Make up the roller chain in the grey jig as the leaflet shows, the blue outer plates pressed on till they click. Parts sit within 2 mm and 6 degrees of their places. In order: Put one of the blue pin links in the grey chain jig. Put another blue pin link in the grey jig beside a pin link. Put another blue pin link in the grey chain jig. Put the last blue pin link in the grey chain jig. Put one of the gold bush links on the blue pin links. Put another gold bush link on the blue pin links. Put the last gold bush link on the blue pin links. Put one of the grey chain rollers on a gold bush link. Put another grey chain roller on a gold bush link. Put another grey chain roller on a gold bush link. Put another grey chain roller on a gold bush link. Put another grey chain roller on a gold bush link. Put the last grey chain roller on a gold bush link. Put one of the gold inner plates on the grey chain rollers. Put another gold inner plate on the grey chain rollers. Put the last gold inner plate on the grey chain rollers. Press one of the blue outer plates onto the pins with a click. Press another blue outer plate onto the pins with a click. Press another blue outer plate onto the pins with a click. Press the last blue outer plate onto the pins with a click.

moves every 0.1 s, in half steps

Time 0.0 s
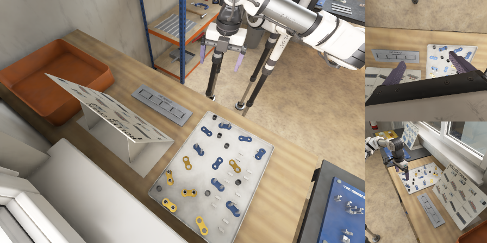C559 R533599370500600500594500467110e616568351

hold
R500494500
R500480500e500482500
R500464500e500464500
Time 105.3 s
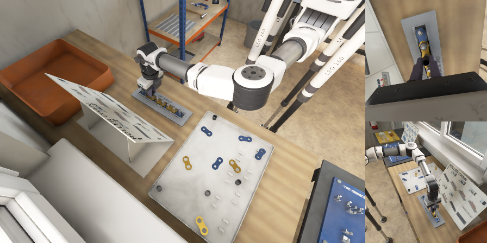C559 R466650381490599508558499581018e542574322

R499508502487500482500
R500510500488500485500
R500512500493500492500
R500510500497500496500
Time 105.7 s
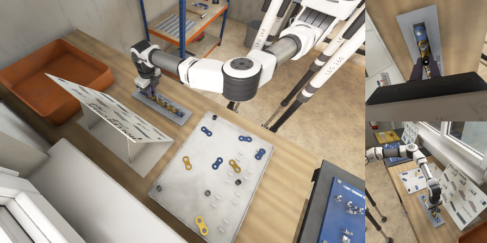C559 R465652381500600500558500581018e536573328

R500512500
R500512500
R500512500
R500512500
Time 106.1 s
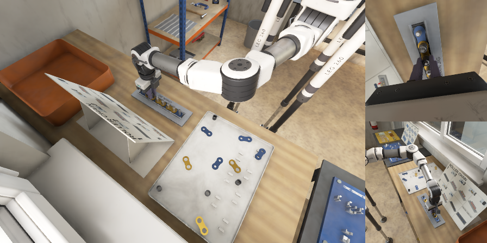C559 R466654381500600500558500581018e536574328

R500510500
R500508500
hold
hold
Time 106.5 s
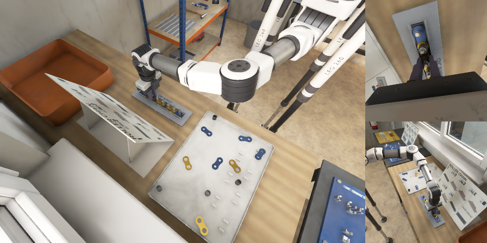C559 R466656381500600500558500581018e535575328

hold
R500500500500500500515
R500500500500500500510
hold
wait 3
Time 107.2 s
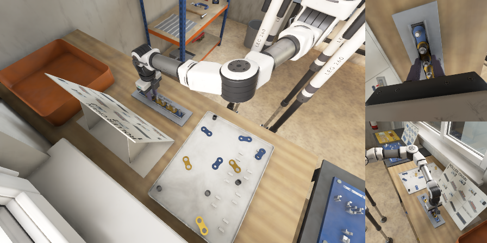C559 R466656381500600500558500581028e535575328

R500488500
R502464496
R516448481
R540444453
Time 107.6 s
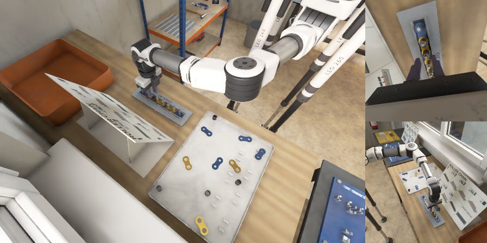C559 R468648379500600500558500581028e537572327

R559458429500500500503
R570478415
R578496409
R577500407
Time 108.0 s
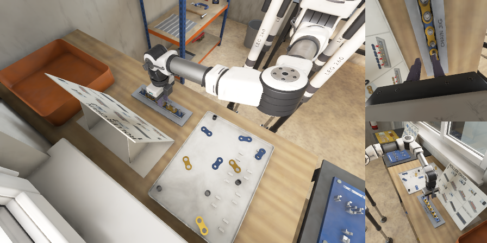C559 R482644361499600500558500581031e553566313

R575500406
R573500405
R570502401
R567502399e593500467
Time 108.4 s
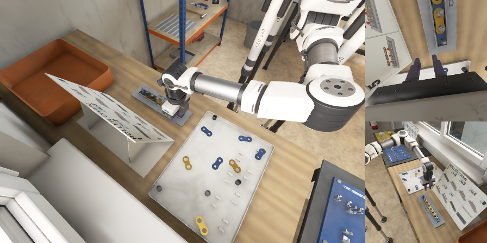C559 R497644341500600500558500581031e573564302

R562500397
R558500395
R553498392
R548500392
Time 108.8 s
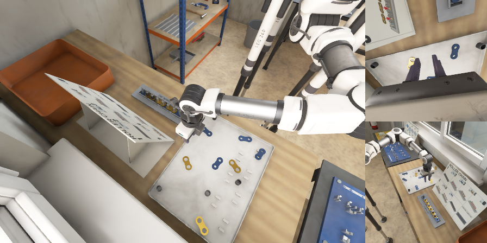C559 R509644319500600501559500581031e592564297

R543500389
R539502388
R537500387
R536500386
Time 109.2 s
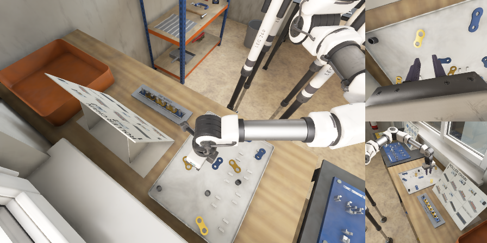C559 R517644296500600501558500581031e603564296

R536504386
R534510389
R527518413
R517526448
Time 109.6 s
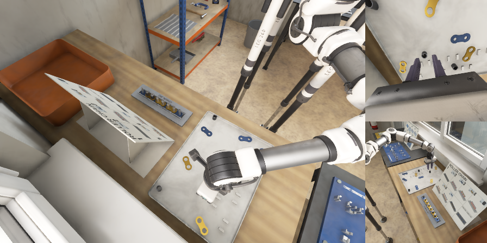C559 R522647276500600501558499581031e608567296

R506526479
R501516494
R499506497
R500502500
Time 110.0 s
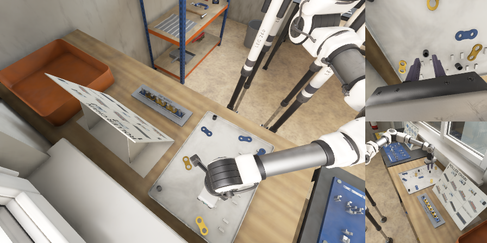C559 R523650274500600500558500581031e608569296

hold
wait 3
R500512500
R497524501
R497536501
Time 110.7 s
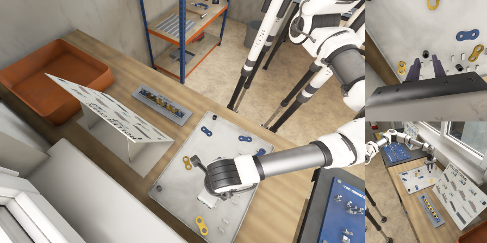C559 R523652274500600500558500581031e607570296

R497538501
R498534499
R500526500
R500518500
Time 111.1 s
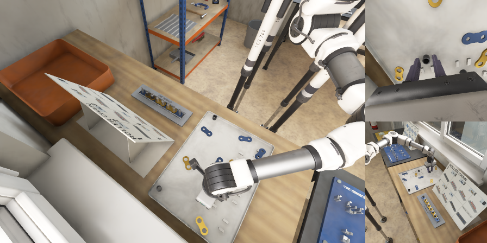C559 R522659274500600501558500581031e606574296

R500510500
hold
hold
R500500500500500500469
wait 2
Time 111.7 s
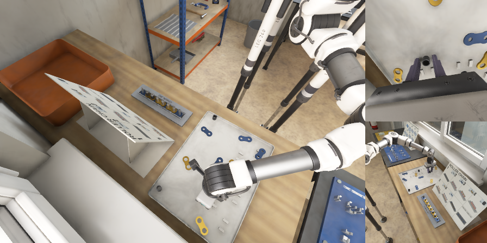C559 R523660274500600500558500581031e606574296

hold
hold
hold
hold
hold
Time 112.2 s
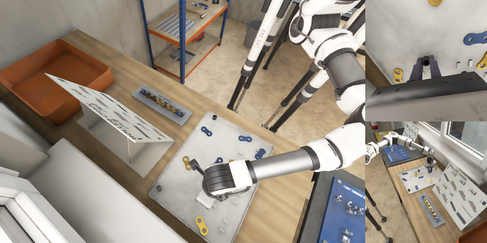C559 R522660274500600500558500581018e606575296

R500478500
R499454502
R496428516
R491424536
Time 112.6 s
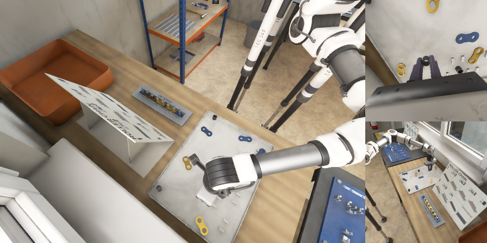C559 R522650276499600500558500581018e607570296

R482448567502500501500
R476480596504500502500
R472500612504500505500
R472500613
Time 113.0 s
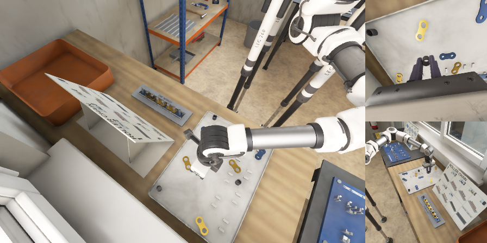C559 R517646296498600502558500581018e607565296

R469500614503500504500
R465500612504500505500e464510500
R462502611504500505500
R458500609504500505500
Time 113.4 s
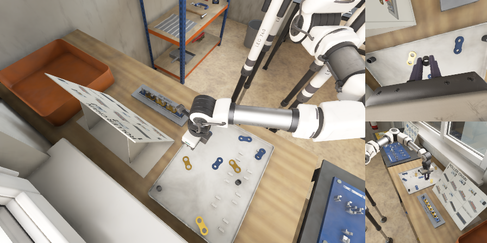C559 R510646319495600504558500581018e600566296

R453500606503500504500
R447500605503500504500
R443500603503500504500
R440500600504500505500
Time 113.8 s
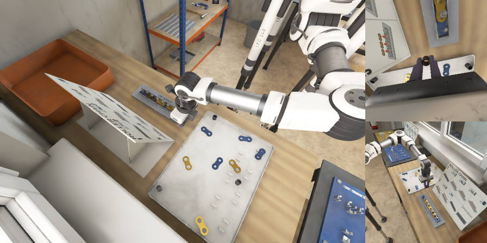C559 R499645341493600506558500581018e585567298

R435500597504500505500
R431500595503500504500
R430500594502500505500
R429500592504500506500
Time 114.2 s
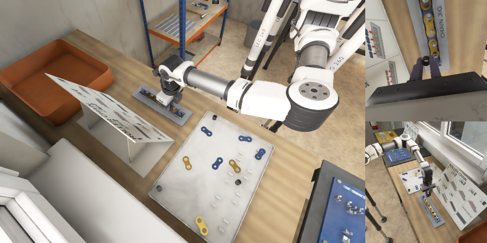C559 R485646361490599508558500581018e566569305

R428498589
R433498583503500504500
R451504561
R471508535501500503500
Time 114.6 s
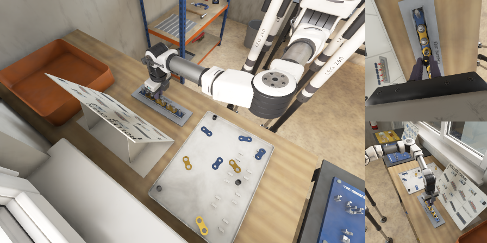C559 R473646375488599509558500581018e551571314

R487506516501500503500
R495502506
hold
hold
R500500500
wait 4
R500502500
